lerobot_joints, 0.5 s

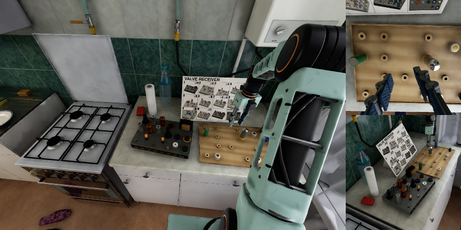R joints 18 35 2 90 -1 55 -31, 549 -145 166, 0 1 -100, 28 -96 -1, 46. Torso joints 432. Base. Camera 2 143 713, 72 7 -69, 10 -100 0
{"j1.pos": 17.5, "j2.pos": 35.2, "j3.pos": 2.4, "j4.pos": 90.3, "j5.pos": -1.2, "j6.pos": 54.7, "j7.pos": -30.9, "grip.pos": 33, "t1.pos": 432.3, "forward.pos": 0.0, "left.pos": 0.0, "turn_left.pos": 0.0}

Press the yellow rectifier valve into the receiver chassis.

{"j1.pos": 22.9, "j2.pos": 40.9, "j3.pos": 0.1, "j4.pos": 83.6, "j5.pos": 0.2, "j6.pos": 55.3, "j7.pos": -31.9, "grip.pos": 33, "t1.pos": 432.3, "forward.pos": -0.2, "left.pos": -0.1, "turn_left.pos": 0.0}
